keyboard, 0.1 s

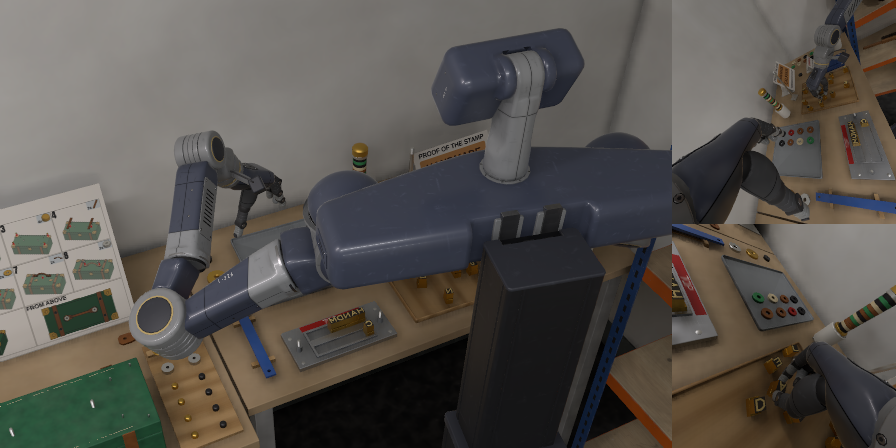R 180 1311 1353, 0 100 0, -83 0 55, 3, tips 15 34 124, 16 60 125, 6 43 73, -10 40 64, -21 39 57. L -141 1042 1207, 0 100 0, -62 0 -79, 96, tips 15 12 123, 21 -106 124, 4 -106 125, -13 -107 122, -28 -104 102. Base. Camera 2147, 0 66 75, 100 0 0

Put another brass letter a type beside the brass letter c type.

R> x3 index 0 -1 0 middle 0 0 -1 ring 0 0 -2
